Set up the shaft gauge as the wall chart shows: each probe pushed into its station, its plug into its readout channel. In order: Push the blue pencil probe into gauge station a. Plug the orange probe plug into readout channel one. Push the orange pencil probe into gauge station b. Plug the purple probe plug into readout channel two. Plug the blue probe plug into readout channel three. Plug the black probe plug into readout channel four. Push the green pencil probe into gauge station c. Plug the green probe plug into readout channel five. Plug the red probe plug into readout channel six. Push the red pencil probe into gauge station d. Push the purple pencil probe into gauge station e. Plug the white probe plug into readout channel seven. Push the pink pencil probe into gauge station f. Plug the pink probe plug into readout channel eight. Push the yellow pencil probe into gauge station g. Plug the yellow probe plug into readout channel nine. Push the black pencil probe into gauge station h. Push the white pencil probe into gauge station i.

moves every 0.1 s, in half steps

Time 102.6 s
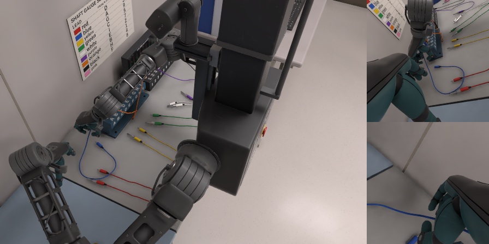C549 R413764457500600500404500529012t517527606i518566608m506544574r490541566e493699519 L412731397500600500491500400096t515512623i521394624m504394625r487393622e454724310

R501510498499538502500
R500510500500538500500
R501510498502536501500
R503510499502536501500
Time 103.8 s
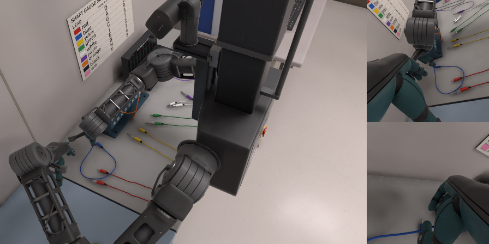C549 R414771457500600500462500592012t517527606i518566608m506544574r490541566e485708499 L412731397500600500491500400096t515512623i521394624m504394625r487393622e454724310

R503510499500538500500
R503510499502538501500
R501510498501536503500e493504465
R501510498499536502500e493504465
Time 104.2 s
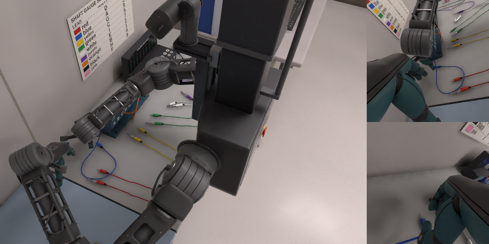C549 R414774456500600500490500599012t517527606i518566608m506544574r490541566e483711491 L412731397500600500491500400096t515512623i521394624m504394625r487393622e454724310

R500508500500536500500
R500510500500536500500
R501510498500536500500
R501510498500538500500
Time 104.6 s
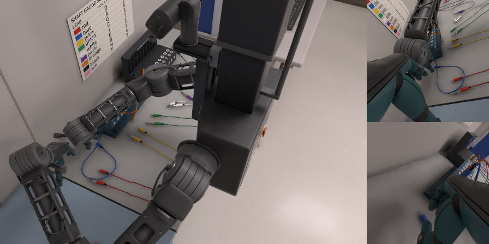C549 R415776456500600500518500598012t517527606i518566608m506544574r490541566e483713483 L412731397500600500491500400096t515512623i521394624m504394625r487393622e454724310

R501510498501536503500
R502510501502532501500
R500508500500530500500
R500506500500524500500
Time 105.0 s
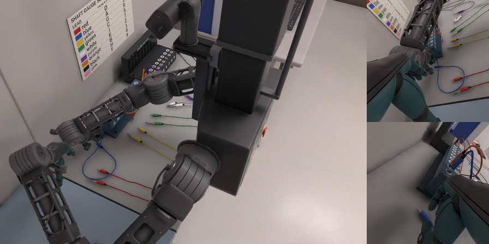C549 R415778456500600500542500591012t517527606i518566608m506544574r490541566e482714473 L412731397500600500491500400096t515512623i521394624m504394625r487393622e454724310

R500504500500518500500
hold
hold
hold
